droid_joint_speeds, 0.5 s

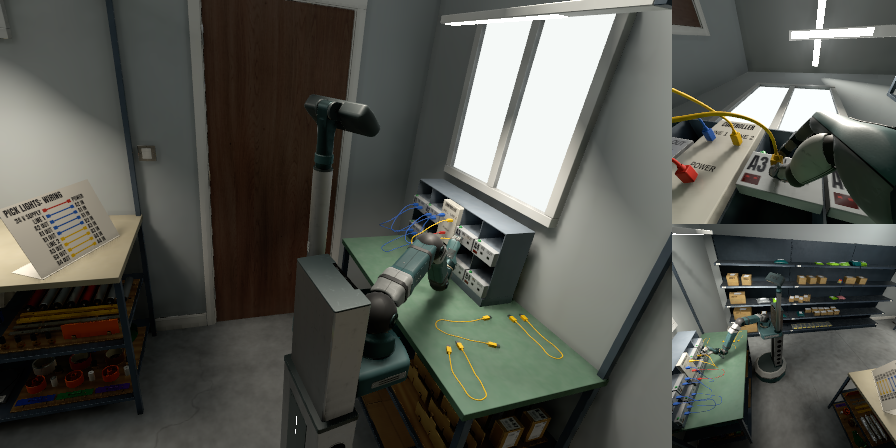R joints -28 70 73 -92 8, 731 387 226, 84 55 5, 2 -11 99, 1, tips 15 35 125, 17 57 126, 6 45 63. Torso joints 637. Base. Camera -460 -672 918, 43 80 -41, 90 -43 10

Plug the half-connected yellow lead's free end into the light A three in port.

[0.01, 0.00, -0.01, 0.01, 0.00, 1.00, 0.000, 0.000, 0.000, 0.000, 0.000, 0.000, 0.000, 0.000, 0.000, 0.000, 0.000, 0.000, 0.000]
